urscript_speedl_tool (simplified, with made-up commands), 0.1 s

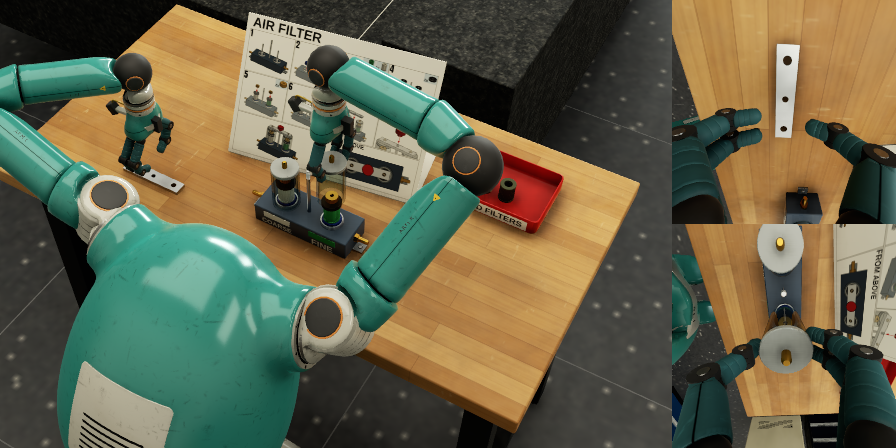R -10 1289 1215, 1 100 0, 50 0 86, 46, tips 0 -31 145, 12 31 146, -12 33 147. L -375 1434 1364, 1 100 -1, 50 0 86, 43, tips 0 31 133, 12 -30 131, -12 -30 131. Base. Camera 2337, 0 77 64, 100 0 0

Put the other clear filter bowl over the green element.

right: speedl(in_tool([0.008, 0.001, 0.134, 0.00, 0.00, 0.00]), a=5)
right: rq_move(192)
right: set_thumb([0.000, 0.000, 0.000])
right: set_index([0.000, 0.000, 0.000])
right: set_middle([0.000, 0.000, 0.000])
left: speedl(in_tool([0.010, -0.004, 0.000, 0.00, 0.00, 0.00]), a=5)
left: rq_move(164)
left: set_thumb([0.000, -0.033, -0.042])
left: set_index([0.000, 0.000, 0.000])
left: set_middle([0.000, 0.000, 0.000])
set_base([0.000, 0.000, 0.00])
